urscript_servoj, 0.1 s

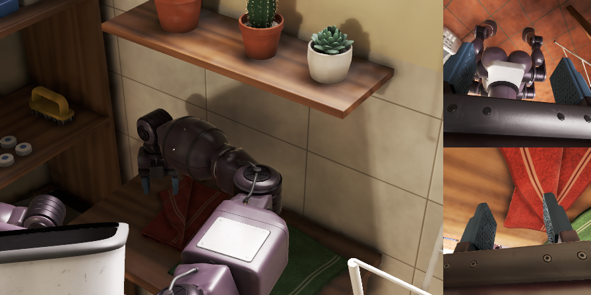R joints 110 57 -70 71 88 -89 48, 844 -223 883, -1 -1 -100, -16 -99 1, 59. L joints 93 36 -49 126 78 -115 101, 530 6 902, 0 0 -100, 0 -100 0, 94. Torso joints 94. Camera -579 -221 1988, 81 -9 -57, -12 -99 -2
servoj([1.9149, 1.0017, -1.2296, 1.2437, 1.5429, -1.5531, 0.8351]) # right
rq_move(94) # right
servoj([1.6302, 0.6348, -0.8593, 2.1922, 1.3659, -2.0109, 1.7635]) # left
rq_move(0) # left
set_torso([0.094])

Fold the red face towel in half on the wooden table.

servoj([1.9338, 0.9341, -1.2341, 1.1161, 1.5207, -1.5490, 0.6717]) # right
